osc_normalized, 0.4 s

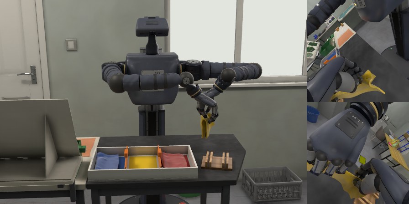R 437 243 155, 0 1 -100, 11 99 1, 0, tips 17 45 122, 22 60 126, 4 57 125, -13 52 122, -27 53 109. L 325 253 154, 0 0 -100, 10 100 0, 0, tips 18 -45 121, 25 -58 126, 4 -55 125, -13 -51 122, -28 -53 110. Base. Camera 2064 -85 661, -97 4 -25, 5 100 -1

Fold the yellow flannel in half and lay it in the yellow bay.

[0.152, -0.220, 0.055, 0.002, 0.004, 0.020, 1.00, 0.000, 0.000, 0.000, 0.000, 0.000, 0.000, 0.000, 0.000, 0.000, 0.000, 0.000, 0.000, 0.000, 0.000, 0.000, 0.153, -0.231, 0.060, -0.004, 0.008, 0.017, 0.99, 0.000, 0.000, 0.000, 0.000, 0.000, 0.000, 0.000, 0.000, 0.000, 0.000, 0.000, 0.000, 0.000, 0.000, 0.000, 0.000, 0.000, 0.000]
